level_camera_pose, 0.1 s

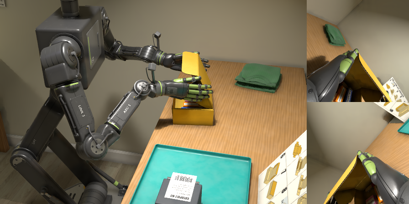R 136 711 1406, 55 0 83, 82 16 -54, 30, tips 57 103 74, 27 143 97, 5 153 102, -17 147 95, -40 123 85. L 144 710 1506, 44 1 -90, -89 -16 -43, 30, tips 57 -103 75, 27 -143 97, 4 -153 102, -17 -146 96, -39 -122 86. Base. Camera 1732, -1 50 86, 100 2 0
R534678601555500583582516446030t500500500i500500500m500500500r500500500l500500500 L536678626544501410411484457030t500500500i500500500m500500500r500500500l500500500 B500500500

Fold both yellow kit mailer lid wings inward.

R533678603554497584584517448029t499500500r496490510l500498502 L535678625541498409410483460030t498500500r496510511l499501500
